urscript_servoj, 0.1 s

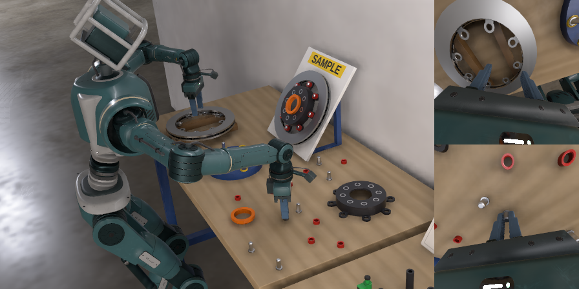R joints 97 77 -113 97 -90 74 -135, 417 -448 24, 1 0 -100, -43 -90 0, 11. L joints 89 60 -84 129 -87 94 -144, 350 214 127, 1 0 -100, -55 -84 0, 62. Torso joints 376. Base. Camera -75 -1711 968, 22 86 -45, 94 -30 -13
servoj([1.6958, 1.3453, -1.9678, 1.6957, -1.5778, 1.2893, -2.3504]) # right
rq_move(230) # right
servoj([1.5572, 1.0390, -1.4674, 2.2469, -1.5253, 1.6439, -2.5110]) # left
rq_move(111) # left
set_torso([0.376])
set_base([0.000, 0.000, 0.0000])

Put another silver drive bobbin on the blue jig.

servoj([1.7213, 1.3561, -1.9462, 1.7204, -1.5738, 1.3355, -2.3421]) # right
rq_move(239) # right
servoj([1.5574, 1.0405, -1.4669, 2.2480, -1.5250, 1.6438, -2.5113]) # left
set_base([0.000, 0.000, 0.0001])
